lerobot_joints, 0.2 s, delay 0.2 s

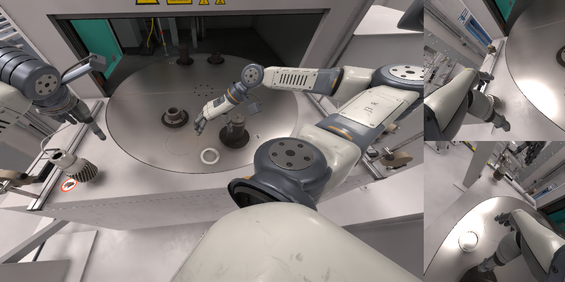R joints 72 113 -80 124 117 -51 -44, 300 -327 162, 1 0 -100, 71 70 0, 96, tips 15 -12 123, 21 105 124, 4 106 125, -13 107 121, -28 105 102. L joints 92 6 -75 79 53 -92 67, 529 -52 256, 0 0 -100, -100 0 0, 96, tips 15 12 123, 21 -106 124, 4 -106 125, -13 -107 122, -28 -104 102. Torso joints 668. Camera 88 -57 551, 39 -46 -80, -77 -64 0
{"right_j1.pos": 71.9, "right_j2.pos": 112.6, "right_j3.pos": -80.0, "right_j4.pos": 123.6, "right_j5.pos": 117.0, "right_j6.pos": -50.8, "right_j7.pos": -44.1, "right_grip.pos": 100, "right_thumb_x.pos": 15.0, "right_thumb_y.pos": -12.0, "right_thumb_z.pos": 122.7, "right_index_x.pos": 21.4, "right_index_y.pos": 105.5, "right_index_z.pos": 124.3, "right_middle_x.pos": 3.8, "right_middle_y.pos": 106.2, "right_middle_z.pos": 125.5, "right_ring_x.pos": -12.6, "right_ring_y.pos": 106.9, "right_ring_z.pos": 121.4, "right_little_x.pos": -27.8, "right_little_y.pos": 104.6, "right_little_z.pos": 102.1, "left_j1.pos": 91.6, "left_j2.pos": 6.4, "left_j3.pos": -74.6, "left_j4.pos": 78.9, "left_j5.pos": 53.5, "left_j6.pos": -92.5, "left_j7.pos": 66.9, "left_grip.pos": 100, "left_thumb_x.pos": 15.0, "left_thumb_y.pos": 12.0, "left_thumb_z.pos": 123.1, "left_index_x.pos": 21.1, "left_index_y.pos": -105.6, "left_index_z.pos": 124.2, "left_middle_x.pos": 4.0, "left_middle_y.pos": -106.2, "left_middle_z.pos": 125.3, "left_ring_x.pos": -12.6, "left_ring_y.pos": -106.9, "left_ring_z.pos": 121.5, "left_little_x.pos": -28.2, "left_little_y.pos": -104.4, "left_little_z.pos": 102.2, "t1.pos": 668.0}

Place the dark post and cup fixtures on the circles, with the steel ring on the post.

{"right_j1.pos": 67.1, "right_j2.pos": 108.0, "right_j3.pos": -86.9, "right_j4.pos": 126.2, "right_j5.pos": 108.7, "right_j6.pos": -38.6, "right_j7.pos": -40.3, "right_grip.pos": 100, "right_thumb_x.pos": 14.9, "right_thumb_y.pos": -12.1, "right_thumb_z.pos": 122.7, "right_index_x.pos": 21.2, "right_index_y.pos": 106.3, "right_index_z.pos": 123.9, "right_middle_x.pos": 3.9, "right_middle_y.pos": 106.7, "right_middle_z.pos": 125.3, "right_ring_x.pos": -12.6, "right_ring_y.pos": 106.9, "right_ring_z.pos": 121.4, "right_little_x.pos": -27.7, "right_little_y.pos": 104.8, "right_little_z.pos": 102.1, "left_j1.pos": 91.5, "left_j2.pos": 6.4, "left_j3.pos": -74.6, "left_j4.pos": 79.0, "left_j5.pos": 53.4, "left_j6.pos": -92.4, "left_j7.pos": 67.0, "left_grip.pos": 100, "left_thumb_x.pos": 15.0, "left_thumb_y.pos": 12.0, "left_thumb_z.pos": 123.1, "left_index_x.pos": 21.1, "left_index_y.pos": -105.6, "left_index_z.pos": 124.2, "left_middle_x.pos": 4.0, "left_middle_y.pos": -106.2, "left_middle_z.pos": 125.3, "left_ring_x.pos": -12.6, "left_ring_y.pos": -106.9, "left_ring_z.pos": 121.5, "left_little_x.pos": -28.2, "left_little_y.pos": -104.3, "left_little_z.pos": 102.2, "t1.pos": 669.0}
